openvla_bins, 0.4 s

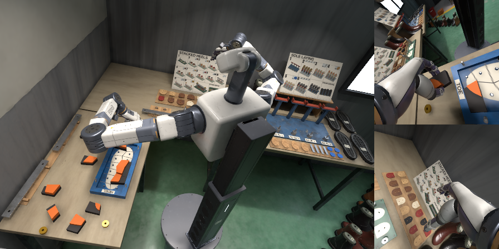R 196 -397 1482, -16 72 68, -50 -65 57, 96, tips 15 -12 123, 21 106 124, 4 106 125, -13 107 122, -28 104 102. L -313 30 1326, -16 72 68, -98 -2 -22, 38, tips 15 -20 124, 23 -73 125, 7 -74 125, -10 -42 56, -22 -42 51. Camera 1066, 16 -72 -68

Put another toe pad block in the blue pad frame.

128 128 128 128 128 128 255 128 128 128 128 128 128 128 128 128 128 128 128 128 128 128 128 136 119 136 87 90 62 128 128 128 128 128 128 128 128 128 128 128 128 128 128 128
